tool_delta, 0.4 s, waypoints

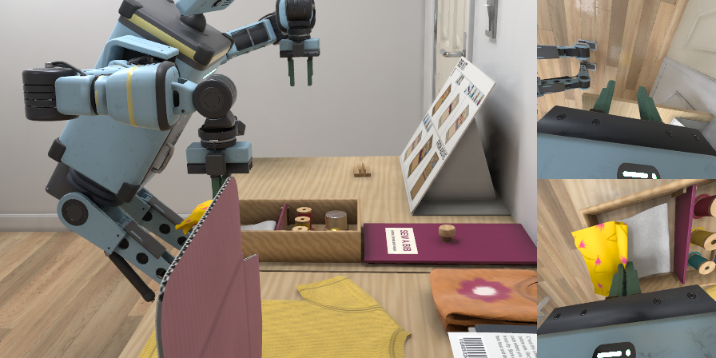R -103 395 1116, 0 100 0, 99 0 -13, 3. L 80 284 1870, 0 100 0, 99 0 -16, 40. Base. Camera 467, -1 29 96, 100 5 0

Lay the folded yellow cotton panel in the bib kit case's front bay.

R500543527500500500497 L500500500
